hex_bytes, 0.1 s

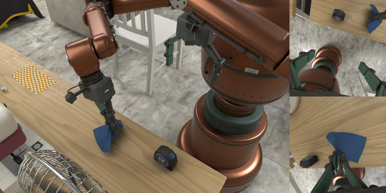R -108 646 509, 27 94 -22, -73 34 60, 2. L 134 482 584, 0 100 0, -80 0 61, 138. Camera 1466, -1 71 71, 100 1 0

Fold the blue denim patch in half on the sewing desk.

80B7FA81279D7EE7ACFFF800800800800800800000
